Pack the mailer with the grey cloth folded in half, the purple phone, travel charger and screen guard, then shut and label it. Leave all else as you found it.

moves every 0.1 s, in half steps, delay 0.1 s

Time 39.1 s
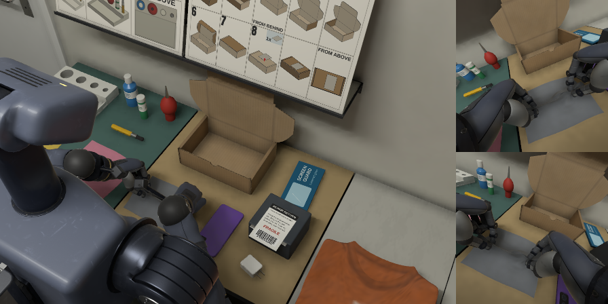C549 R464776440469593518550500587000t516541623i517556624m506545563r490543556l478542551e498759340 L441776454530594482450499414000t516461623i517446624m506455563r490457556l478458551e333728442

R509470505498494496500 L510470503502506504500t500493498i500506498
R515468506498492496500 L516468505502508504500
R522466506498490496500 L522466506502510504500i501506498
R525468505498490496500 L527466506502510504500
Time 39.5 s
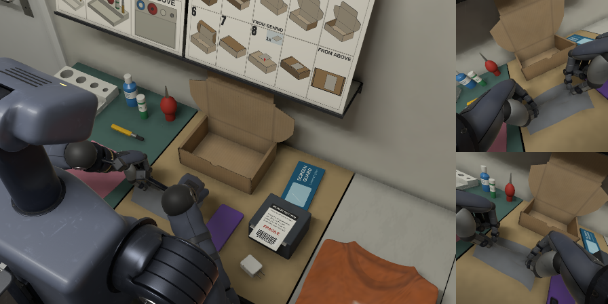C549 R467769441470594515546501589000t516542623i516556624m506545563r490543556l478542551e501758345 L444769455527595482445500416000t515461623i516446624m506455563r490457556l478458551e335727445

R527470509498490496500 L531468506502510504500
R529472510498490496500 L531472506502510504500
R529478510499488495500e536484521 L532478509504512505500
R531482511500488493500 L532482512504512505500
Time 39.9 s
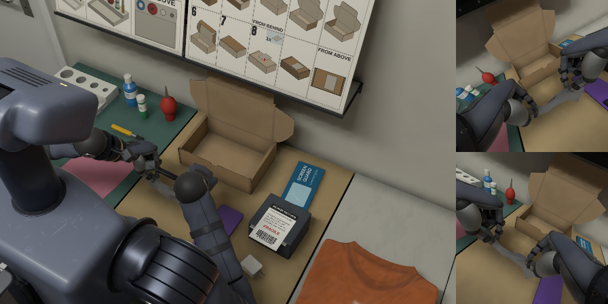C549 R473763443472595511538501592000t516542623i516556624m506545563r490543556l478542551e507756350 L450762456523596482439500421000t516461623i517446625m506455563r490457556l478458551e342728450

R533484515498488492500 L535484516506512506500
R537486517497486494500 L538486515506514506500
R540488519497486494500 L541488517506514506500
R542488520498486492500 L544488521506514506500e551494527
